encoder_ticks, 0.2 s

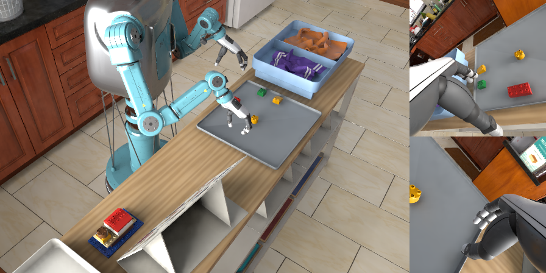R joints 25 24 -29 116 2 -95 49, 486 -211 858, 0 -1 -100, 95 -31 0, 45, tips 15 17 124, 21 77 125, 4 76 125. L joints 23 -6 -35 131 -19 -115 24, 405 65 950, 0 0 -100, -100 0 0, 96, tips 15 12 123, 21 -106 124, 4 -106 125. Torso joints 309. Base. Camera 554 -1336 1915, -12 70 -71, 98 20 3
2335,2316,1713,3368,2067,964,2610,45,15,17,124,21,77,125,4,76,125,2305,1982,1649,3542,1835,737,2316,96,15,12,123,21,-106,124,4,-106,125,309,0,0,2048

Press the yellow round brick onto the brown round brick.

2399,2210,1646,3250,2000,977,2634,45,15,16,124,21,77,125,4,76,125,2304,1982,1650,3543,1836,738,2316,96,15,12,123,21,-106,124,4,-106,125,309,0,0,2048
